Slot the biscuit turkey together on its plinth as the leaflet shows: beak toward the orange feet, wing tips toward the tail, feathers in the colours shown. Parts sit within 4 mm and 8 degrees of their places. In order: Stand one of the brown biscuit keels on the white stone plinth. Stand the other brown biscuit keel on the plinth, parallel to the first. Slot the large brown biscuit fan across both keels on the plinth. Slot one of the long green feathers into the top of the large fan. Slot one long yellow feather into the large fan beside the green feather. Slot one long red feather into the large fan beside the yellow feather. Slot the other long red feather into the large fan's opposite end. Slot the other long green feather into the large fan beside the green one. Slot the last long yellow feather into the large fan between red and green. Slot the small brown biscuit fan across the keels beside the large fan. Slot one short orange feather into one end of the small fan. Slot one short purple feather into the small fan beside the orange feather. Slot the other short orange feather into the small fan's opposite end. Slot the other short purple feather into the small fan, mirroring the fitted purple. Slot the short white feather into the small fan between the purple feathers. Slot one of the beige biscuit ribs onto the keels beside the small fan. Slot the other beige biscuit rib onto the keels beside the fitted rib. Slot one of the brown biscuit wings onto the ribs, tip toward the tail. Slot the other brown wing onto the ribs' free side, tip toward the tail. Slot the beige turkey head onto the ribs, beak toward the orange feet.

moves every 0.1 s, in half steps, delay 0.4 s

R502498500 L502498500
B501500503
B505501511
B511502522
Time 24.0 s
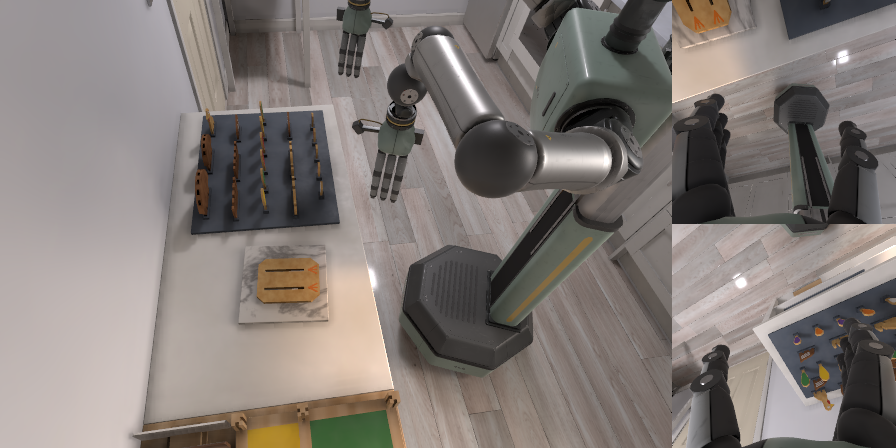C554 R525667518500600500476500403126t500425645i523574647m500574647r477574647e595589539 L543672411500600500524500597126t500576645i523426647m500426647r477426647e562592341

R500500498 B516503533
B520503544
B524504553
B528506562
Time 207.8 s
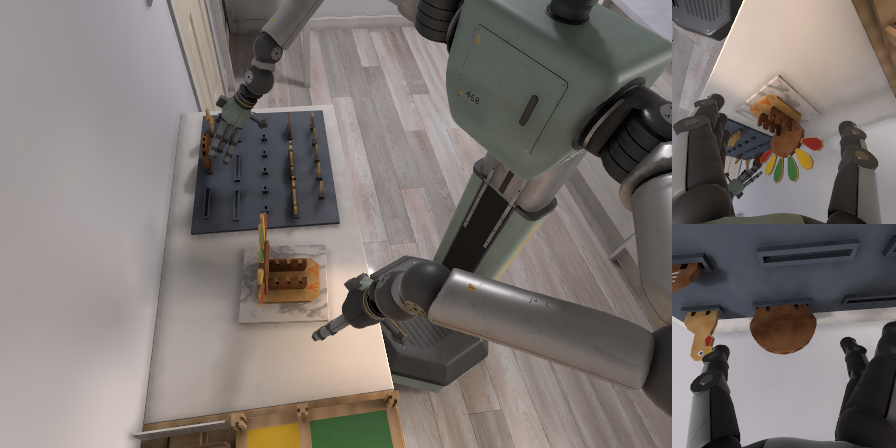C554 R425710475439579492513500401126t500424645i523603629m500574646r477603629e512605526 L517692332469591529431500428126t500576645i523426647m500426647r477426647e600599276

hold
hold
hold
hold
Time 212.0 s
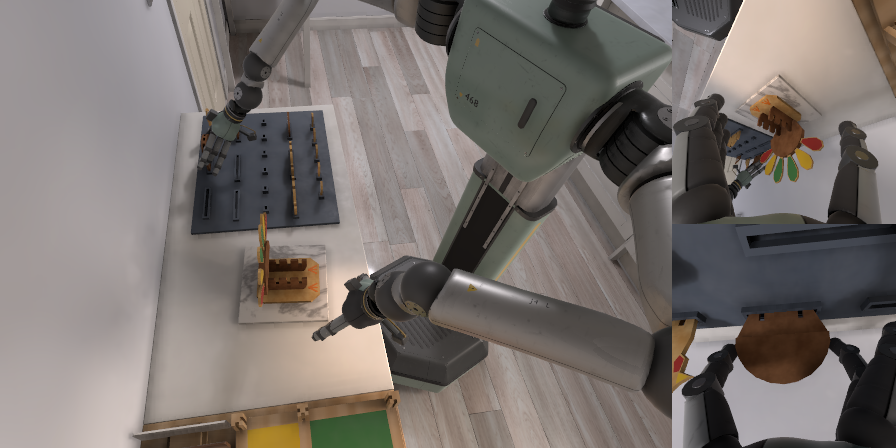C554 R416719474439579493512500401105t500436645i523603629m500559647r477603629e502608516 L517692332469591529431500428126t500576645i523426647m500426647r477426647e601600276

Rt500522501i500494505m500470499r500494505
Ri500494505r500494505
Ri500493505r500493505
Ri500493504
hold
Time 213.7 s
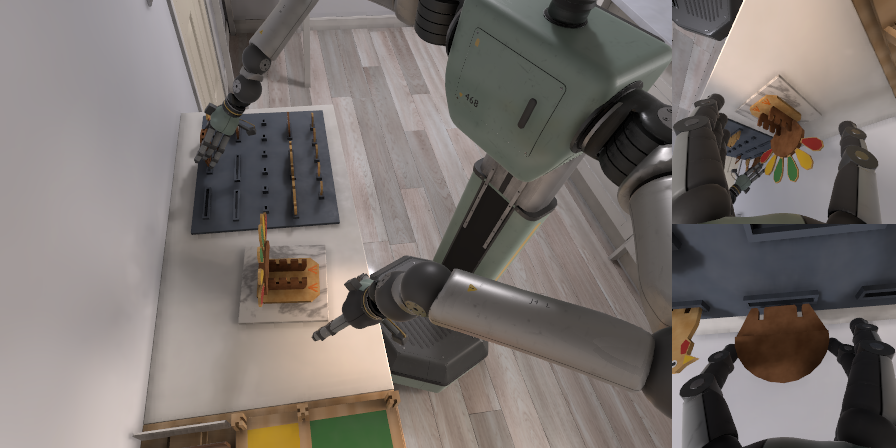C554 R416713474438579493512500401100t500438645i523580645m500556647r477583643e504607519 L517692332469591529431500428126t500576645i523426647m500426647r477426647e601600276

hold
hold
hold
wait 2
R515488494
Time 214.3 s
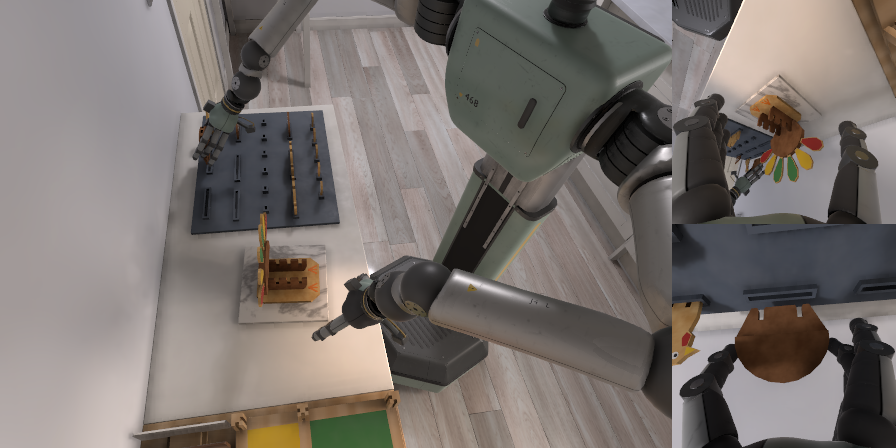C554 R416712473439579493512500401100t500438645i523579645m500556647r477579645e505606520 L517692332469591529431500428126t500576645i523426647m500426647r477426647e601600276

R531478487
R548466479
R561462471
R567464467
R566466463
R566470461
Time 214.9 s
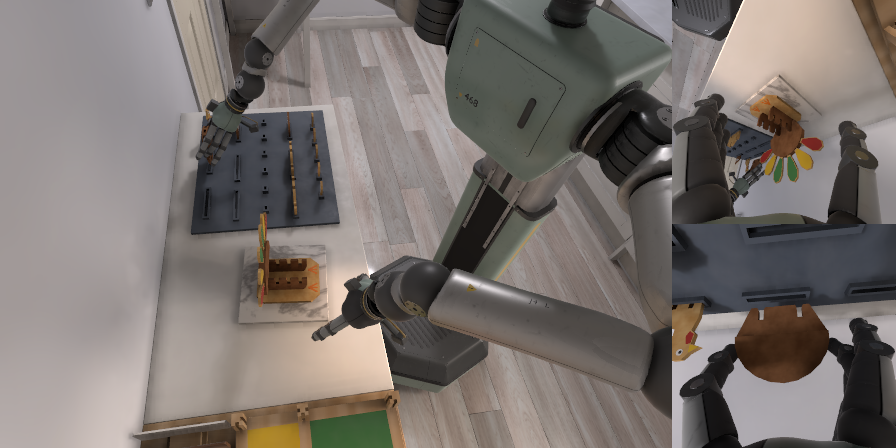C554 R420709472439579493512500401100t500438645i523579645m500556647r477579645e507606522 L517692332469591529431500428126t500576645i523426647m500426647r477426647e601600276

R566474461
R568478456
R567482454
R565486453
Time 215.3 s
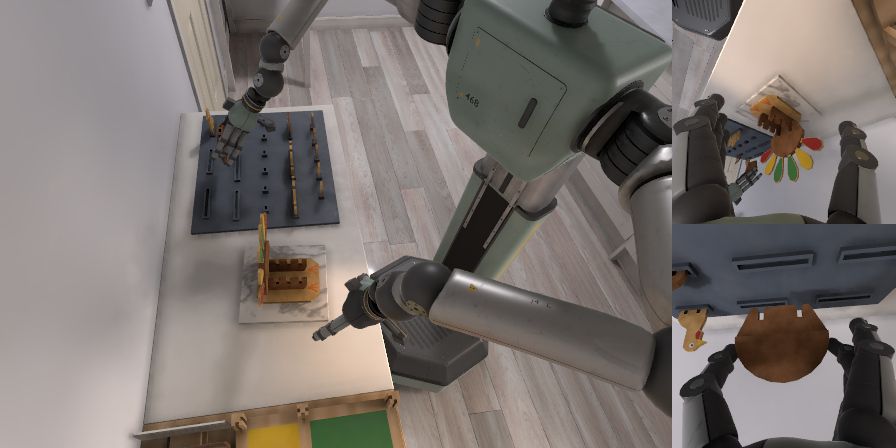C554 R434702464438578493512500401100t500438645i523579645m500556647r477579645e513605527 L518692332469591529431500428126t500576645i523426647m500426647r477426647e601600276

R565492453500502500500
R565494451
R567496448500502500500
R567494450500504500500
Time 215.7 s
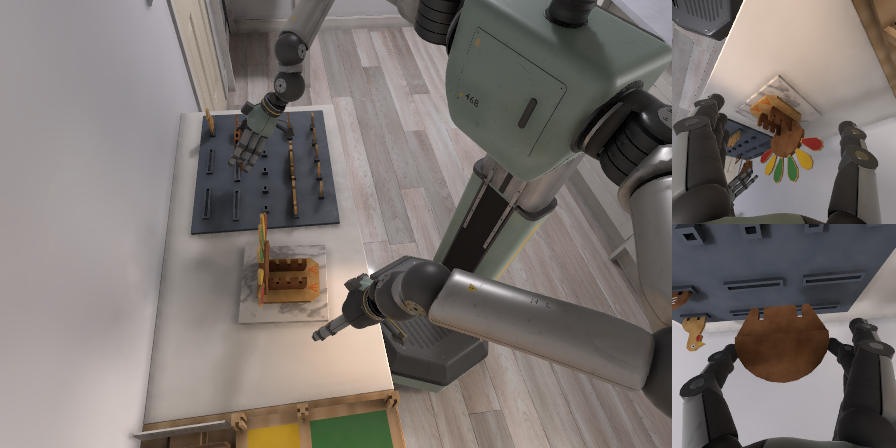C554 R448697454438578493512500401100t500438645i523579645m500556647r477579645e514605527 L517692332469591529431500428126t500576645i523426647m500426647r477426647e600600276

R567492454
R564492457e424498394
R559496455500502500500
R549498450e415474330
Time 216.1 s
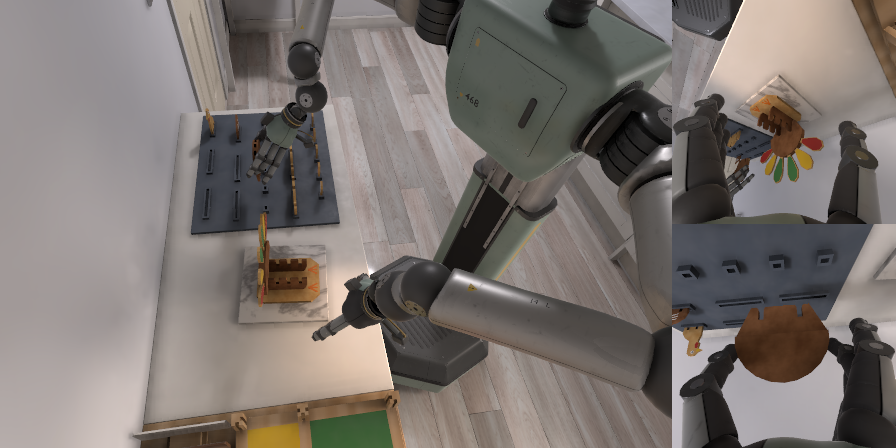C554 R462696443438578493510500401100t500438645i523579645m500556647r477579645e506606520 L517692332469591529431500428126t500576645i523426647m500426647r477426647e600600276

R533498450e431440312
R523496451502504502500e455428308
R520498445e482442317 Le500502500
R519498432e501460341
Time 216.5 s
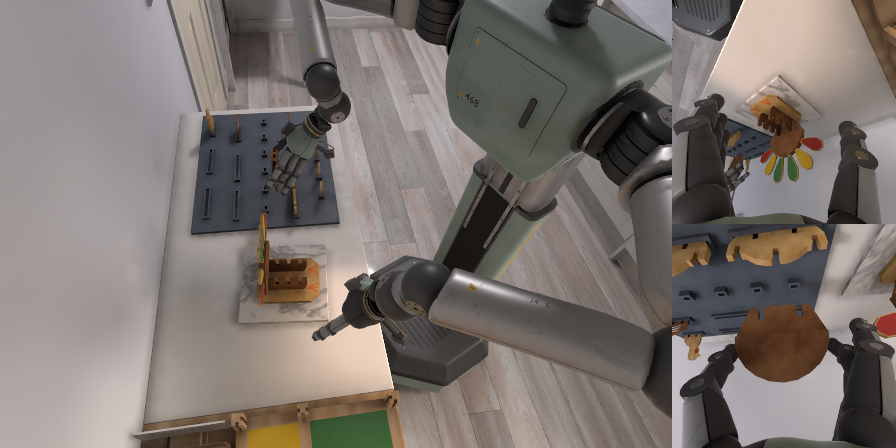C554 R475696433438578493510499400100t500438645i523579645m500556647r477579645e490606499 L517692332469591529431500428126t500576645i523426647m500426647r477426647e600600276

R520500425e517472359
R521498419500502500500e528466368
R524504421e537468377
R524502421500502500500e544466391
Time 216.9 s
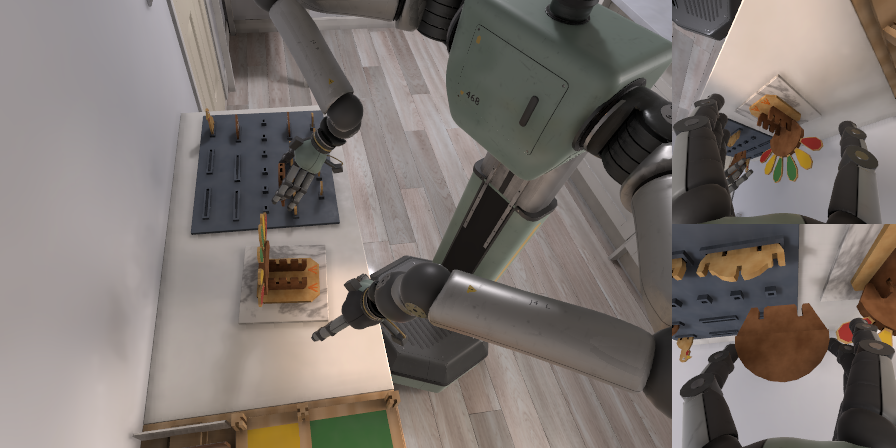C554 R480696421438578494508499400100t500439645i523579645m500556647r477579645e479593460 L518693331469591529431500428126t500576645i523426647m500426647r477426647e600599276

R522502423e546474408
R518500426
R514498424
R508502429e522506461
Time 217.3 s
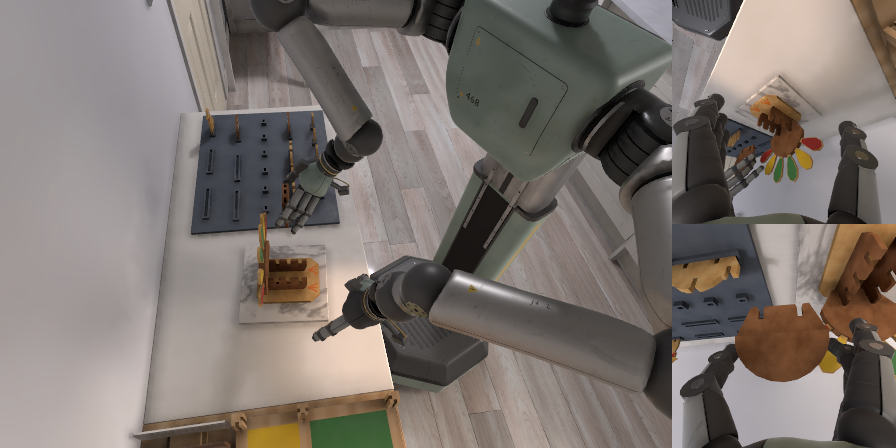C554 R483696403437578495507500400100t500439645i523579645m500556647r477579645e484587430 L518692331469591529431500428126t500576645i523426647m500426647r477426647e600599276

R504504425
R502506423
R494510442
R486512461
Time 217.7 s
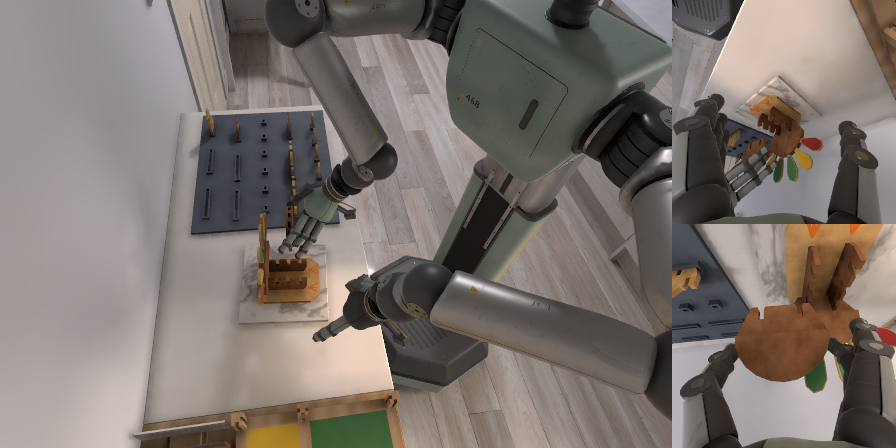C554 R487697386437578496506500400099t500439645i523579645m500556647r477579645e492584414 L518692331469590529431500428126t500576645i523426647m500426647r477426647e601599276

R484514480498500500500
R485512492
R490504499
R496500502
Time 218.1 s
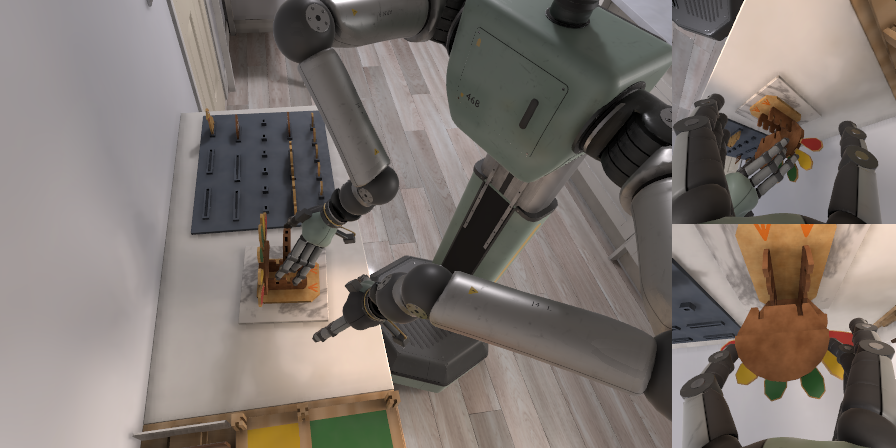C554 R485699372437578496506500400099t500439645i523579645m500556647r477579645e496587407 L518692331469590529431500428126t500576645i523426647m500426647r477426647e600599276

hold
hold
hold
hold
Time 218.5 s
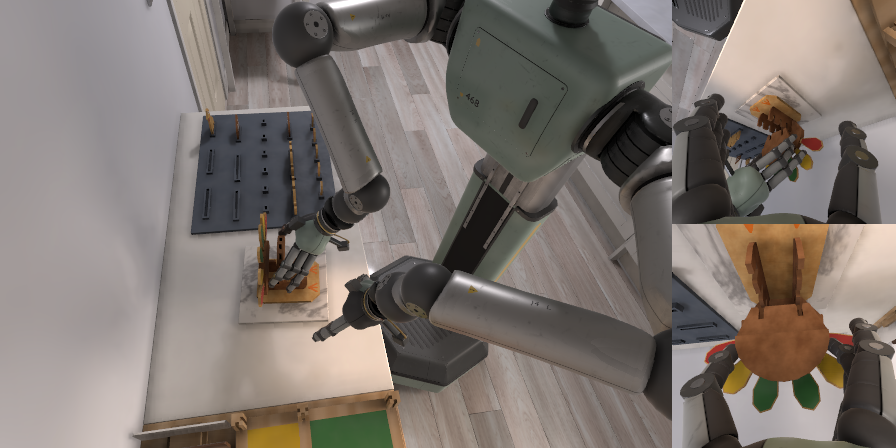C554 R483701369437578496506500400099t500439645i523579645m500556647r477579645e496589406 L518692331469590529431500428126t500576645i523426647m500426647r477426647e600599276

R501498506
R501500506
hold
hold
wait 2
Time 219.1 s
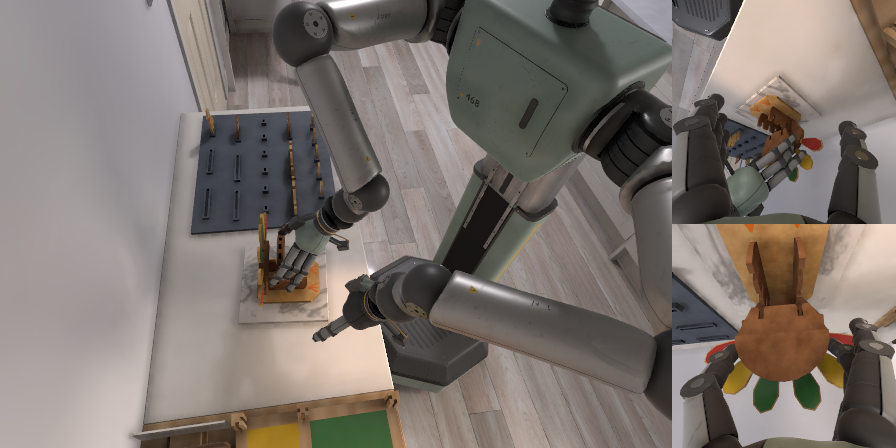C554 R482701370437578496506500400099t500439645i523579645m500556647r477579645e496589407 L518692331469590529431500428126t500576645i523426647m500426647r477426647e601599276

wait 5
R500500502500502500500
R500502500
R500504500
R498506502
R498508504
R500510504
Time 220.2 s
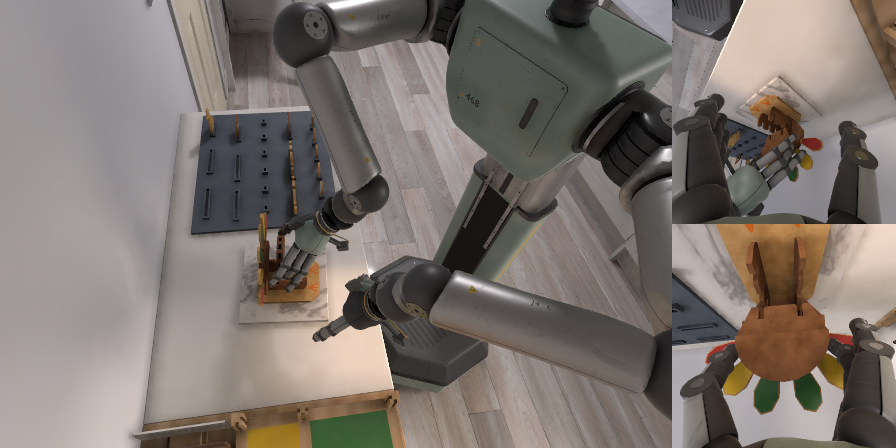C554 R482701370437578496505500400099t500439645i523579645m500556647r477579645e496589407 L518692331469590529431500428126t500576645i523426647m500426647r477426647e600599276

R500510502
R500508502
R500508502
R500508502
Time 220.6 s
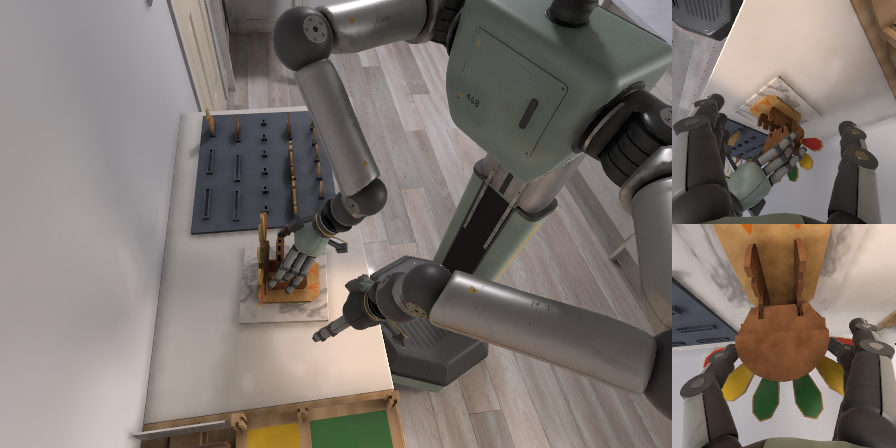C554 R482703370437578496505500400099t500439645i523579645m500556647r477579645e496591406 L518692331469590529431500428126t500576645i523426647m500426647r477426647e600599276

R502508502e503506494
R502506504
Rt500521502m500471499r500501499
hold
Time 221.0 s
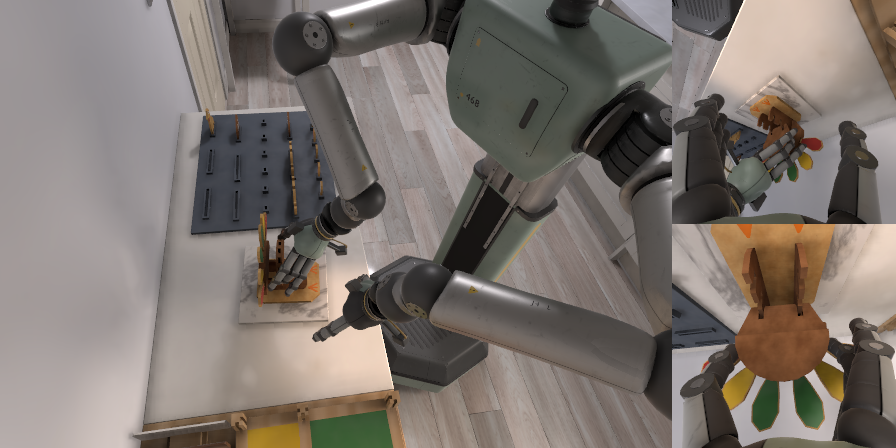C554 R482706369437578496505500400099t500439645i523579645m500556647r477579645e496593406 L518692331469590529431500428126t500576645i523426647m500426647r477426647e600599276

hold
Rt500505500i500507496m500490501r500508495
Rt500510501m500489501r500510494
Ri500507496r500510494
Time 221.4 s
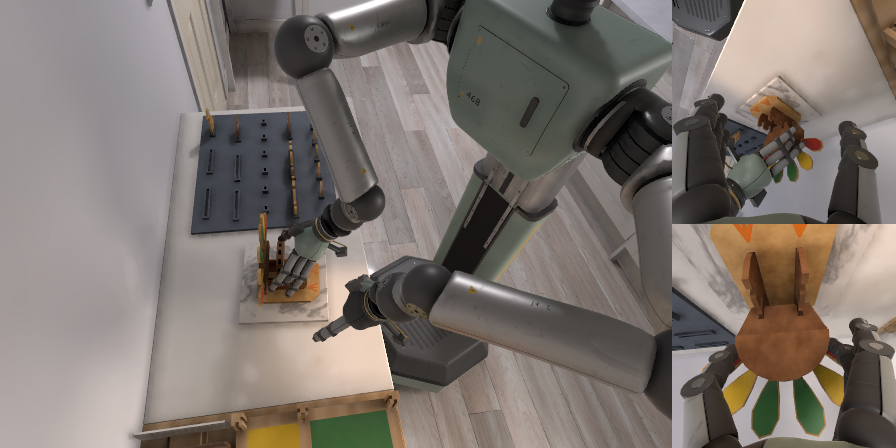C554 R482707369437578496505500400099t500439645i523579645m500556647r477580645e496593405 L518692331469590529431500428126t500576645i523426647m500426647r477426647e600599276

Rt500510502i500506496r500510494
Rt500509501r500509493
Rm500488501r500508494
hold
hold
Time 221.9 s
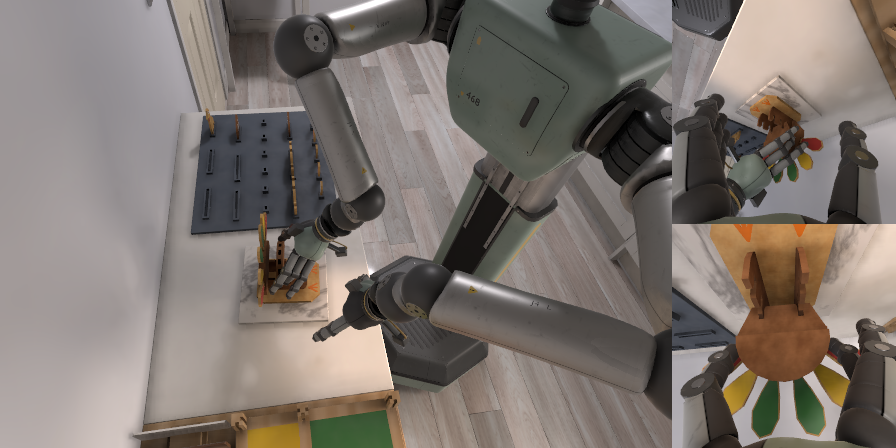C554 R482707369437578496505500400101t500439645i523586641m500557647r477589639e496593405 L518692331469590529431500428126t500576645i523426647m500426647r477426647e600599276

hold
hold
hold
hold
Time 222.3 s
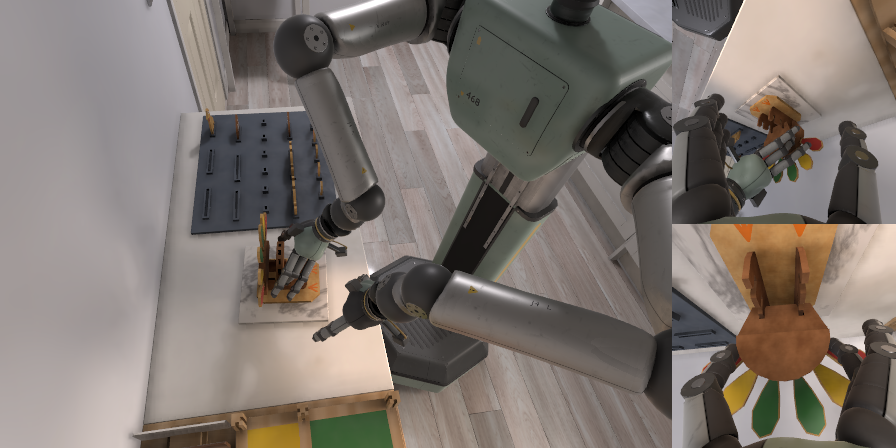C554 R482707369437578496505500400100t500439645i523590638m500557647r477599632e496593405 L518692331469590529431500428126t500576645i523426647m500426647r477426647e600599276

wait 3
R500498502
R494498501
R490498501
R490498503
R492498505
R494500503
R496500502
R498502504
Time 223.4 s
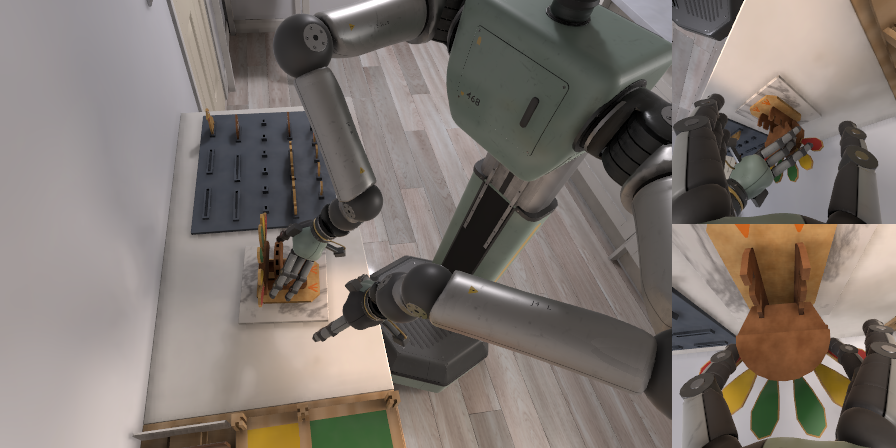C554 R481707369437578496505500400100t500439645i523590638m500557647r477599632e496593406 L518692331469590529431500428126t500576645i523426647m500426647r477426647e600599276

R500504504
R502506502
R502508502
R502508502
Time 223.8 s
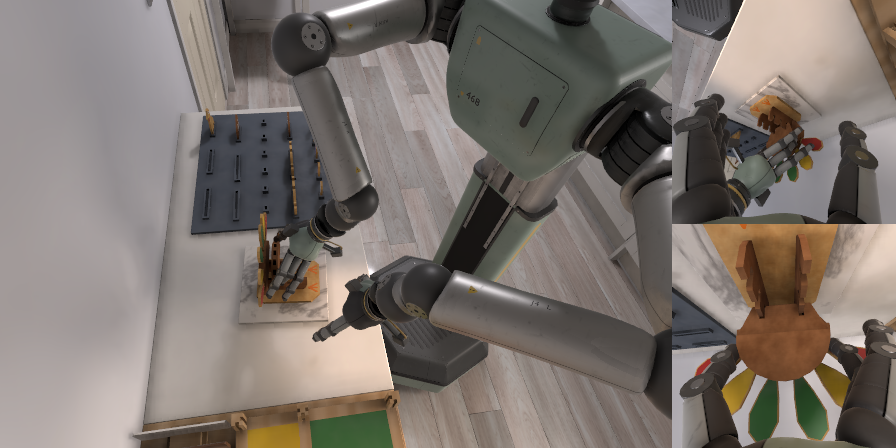C554 R479707369437578496505500400100t500439645i523590638m500557647r477599632e495593407 L518692331469590529431500428126t500576645i523426647m500426647r477426647e600599276

R502508502
R500508502
R500508502
R502508502
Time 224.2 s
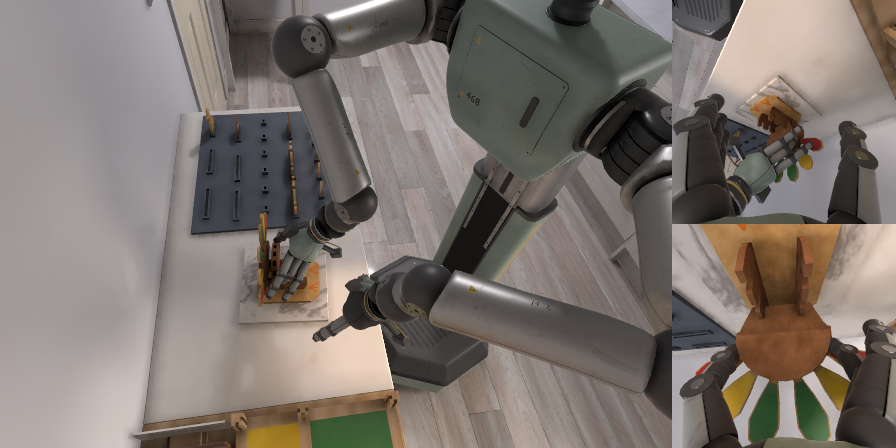C554 R479709369437578496505500400100t500439645i523590638m500557647r477599632e495595406 L518692331469590529431500428126t500576645i523426647m500426647r477426647e600599276

R502508504e493520509
R500508504
R500508502e491518509
R500504502 Le498502500
